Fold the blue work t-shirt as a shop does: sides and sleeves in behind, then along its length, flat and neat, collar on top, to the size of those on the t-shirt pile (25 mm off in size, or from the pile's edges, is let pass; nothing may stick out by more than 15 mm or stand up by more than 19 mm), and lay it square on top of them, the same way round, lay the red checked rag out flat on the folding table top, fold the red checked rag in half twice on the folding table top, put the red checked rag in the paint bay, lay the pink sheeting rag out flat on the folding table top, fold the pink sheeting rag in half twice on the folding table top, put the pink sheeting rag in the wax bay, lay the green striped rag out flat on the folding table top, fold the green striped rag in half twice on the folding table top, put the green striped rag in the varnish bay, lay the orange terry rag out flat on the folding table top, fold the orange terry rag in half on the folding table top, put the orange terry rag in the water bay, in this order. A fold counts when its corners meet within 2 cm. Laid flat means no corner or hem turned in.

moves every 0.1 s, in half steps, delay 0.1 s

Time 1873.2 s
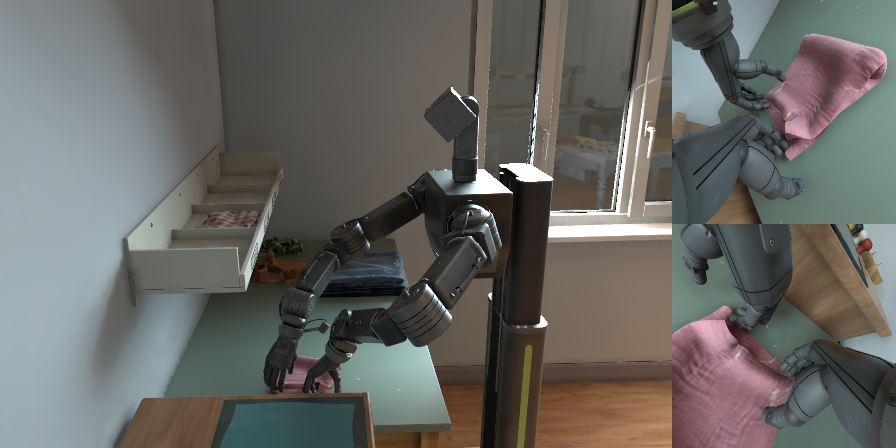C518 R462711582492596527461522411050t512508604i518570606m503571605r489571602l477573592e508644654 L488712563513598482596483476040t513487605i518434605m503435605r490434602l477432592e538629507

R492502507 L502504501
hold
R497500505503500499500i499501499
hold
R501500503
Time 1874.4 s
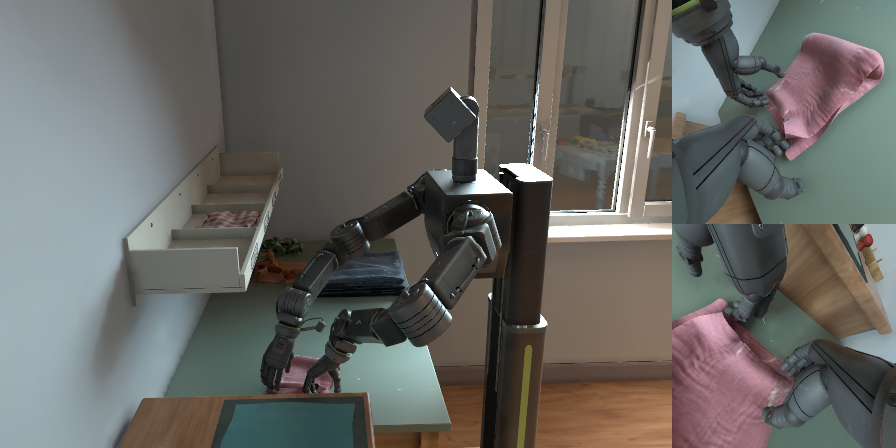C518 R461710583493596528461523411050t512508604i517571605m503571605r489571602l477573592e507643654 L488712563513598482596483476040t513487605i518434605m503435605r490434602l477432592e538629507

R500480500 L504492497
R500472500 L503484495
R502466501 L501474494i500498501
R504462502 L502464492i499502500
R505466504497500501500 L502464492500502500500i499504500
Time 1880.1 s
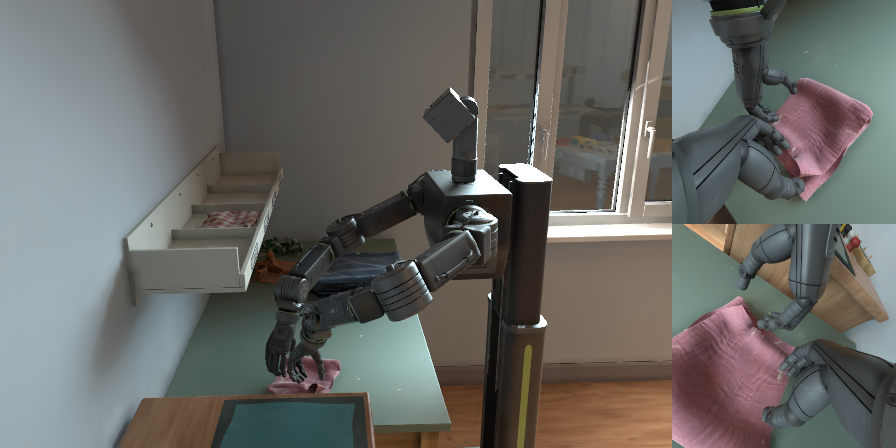C518 R463709593504598522464521409050t512508604i518571605m503571605r489571602l477573592e505645667 L480704572525597495583476451040t513487605i518434606m503435605r489434602l477432592e529619511

R494506475 L504516502
R494504475 L502512501
R495502482 L504506502
R495500487 L503504504
hold
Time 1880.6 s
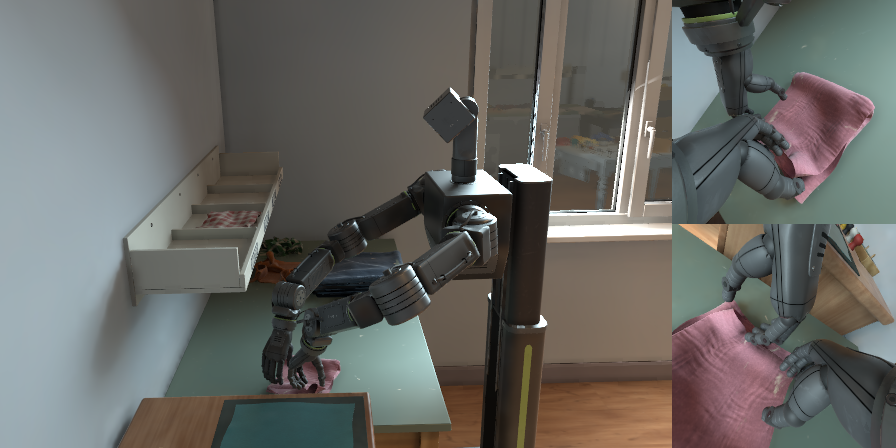C518 R461710588504598522463521409050t512508604i518571605m503571605r489571602l477573592e506645660 L480708572525597495583476451040t513487605i518434606m503435605r489434602l477432592e529621511

hold
hold
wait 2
R504502502
hold
R504504502
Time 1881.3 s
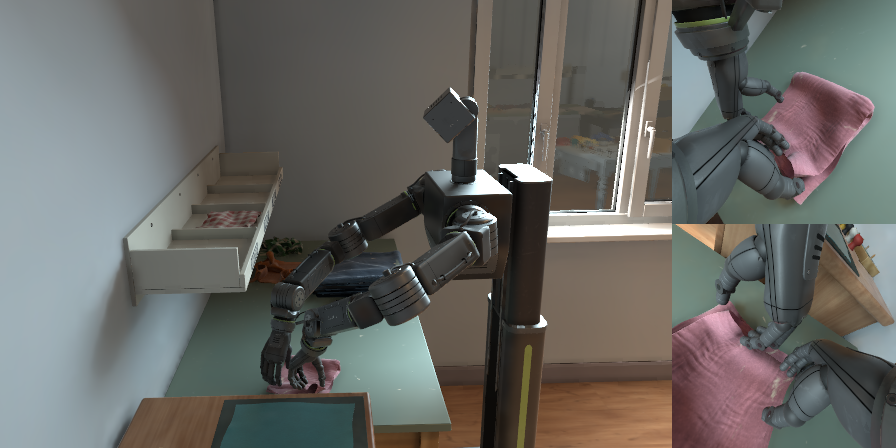C518 R461710587503598521463521409050t512508604i518571605m503571605r489571602l477573592e507645659 L480708572525597495583476451040t513487605i518434606m503435605r489434602l477432592e528621511

R502504501
R501504503
R501504503
R503506504
hold
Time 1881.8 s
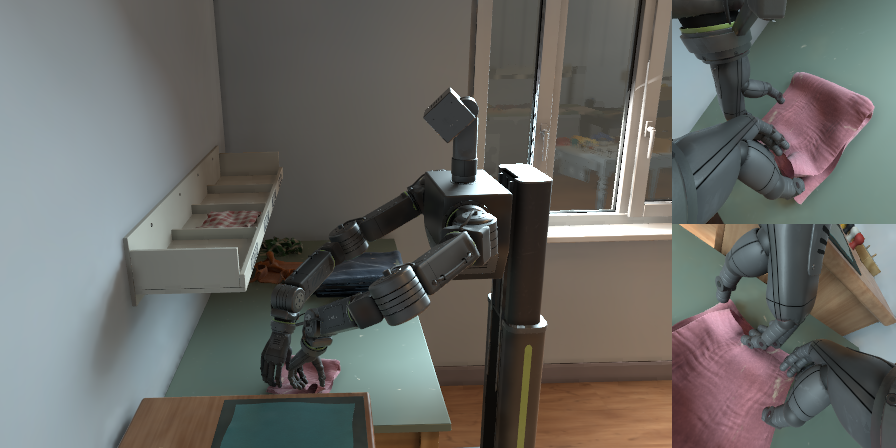C518 R461711587503598521463521409050t512508604i518570605m503570605r489571602l477573592e507645659 L480708572525597495583476451040t513487605i518434606m503435605r489434602l477432592e528621511

R503504504
R503502504i499501501
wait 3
L504500500
L510502498
Ri500502500 L516502494
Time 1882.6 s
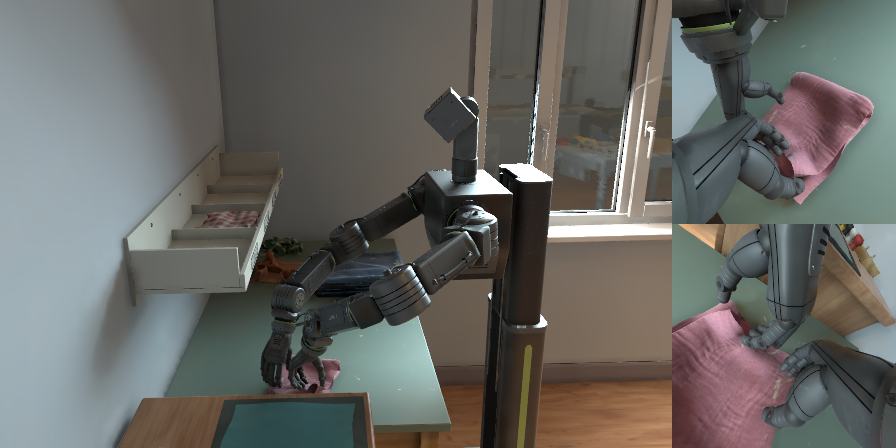C518 R461711587503598521464521409050t512508604i517570606m503570605r489571602l477573592e507645659 L481708572525597495583476451040t513487605i518434606m503435605r489434602l477432592e529621511

L522502490
L526502488
L530502488
Ri501502500 L531504486
L531504486
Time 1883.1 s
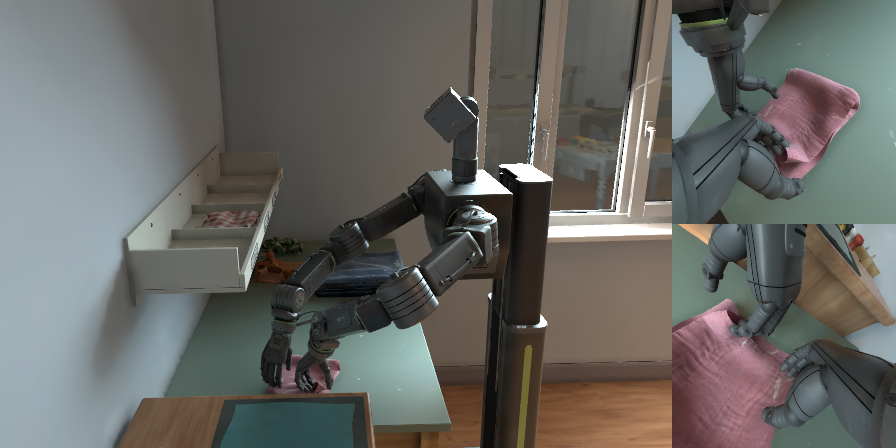C518 R461711587503598521464521409050t512508604i518570605m503571605r489571602l477573592e507645659 L486709569525597495584476451040t513487605i518434606m503435605r489434602l477432592e533621508

L529504485
L527502484
Ri500502500 L525504483
L524504482e517492488
Ri500503500 L522506486e513494491
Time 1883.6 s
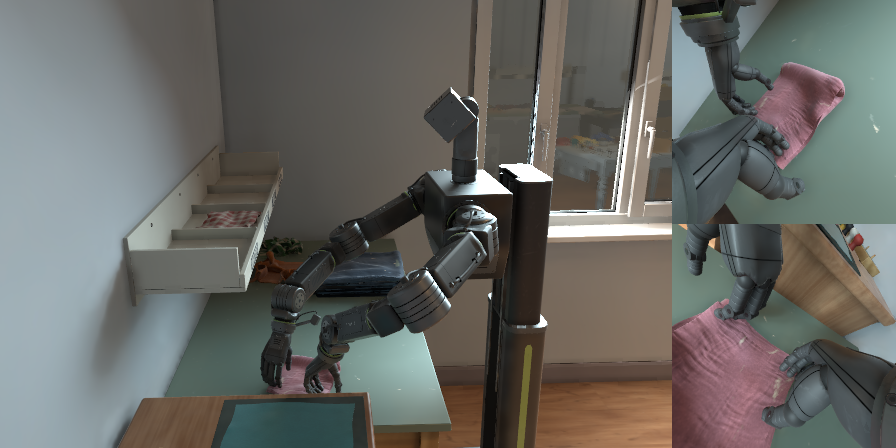C518 R461711587503598521463521409050t512508604i518570605m503571605r489571602l477573592e507645659 L491710566525597495584476451040t513487605i518434606m503435605r489434602l477432592e538621505

L516506490
L511506494
L505502498
hold
hold
hold
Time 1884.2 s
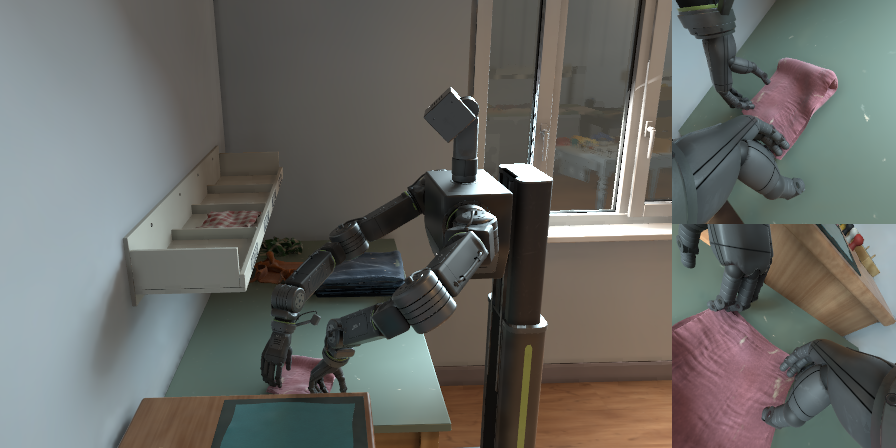C518 R461711587503598521463521409050t512508604i518570605m503571605r489571602l477573592e507645659 L493711564525597495583476451040t513487605i518434606m503435605r489434602l477432592e539621504

hold
L502502501
hold
L501504503
hold
L501502503
L502502501
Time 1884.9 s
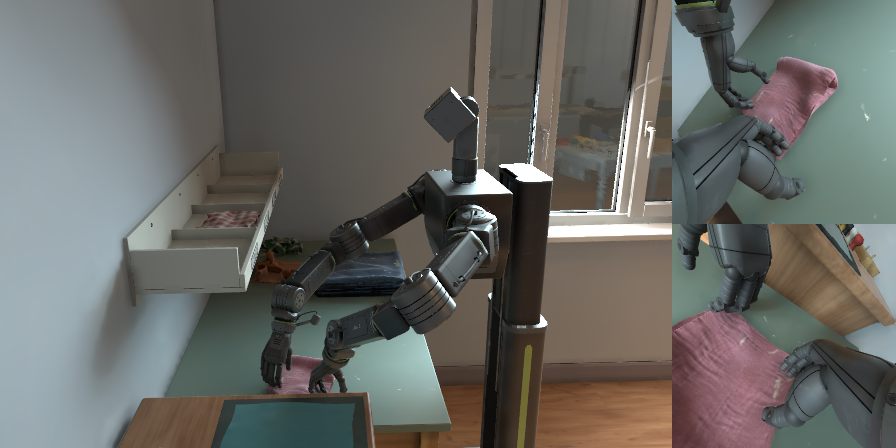C518 R461711587503598521463521409050t512508604i518570605m503571605r489571602l477573592e507645659 L493711564525597495583476451040t513487605i518434606m503435605r489434602l477432592e539621504

L502502501
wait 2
R501502503 L502498501i500501500
L502494501
R500496500 L502488501
R500490500 L502484501
R501482498 L501478498
